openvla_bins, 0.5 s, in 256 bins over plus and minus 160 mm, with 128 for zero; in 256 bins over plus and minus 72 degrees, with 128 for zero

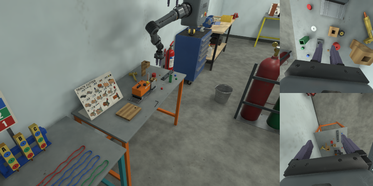R 382 -1024 2088, 1 82 57, 84 31 -46, 94. L 206 -317 1967, 1 82 57, -84 -30 45, 28. Base. Camera 1079, -1 -82 -57

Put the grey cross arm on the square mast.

128 128 128 128 128 128 255 153 128 168 128 128 128 75 128 128 128
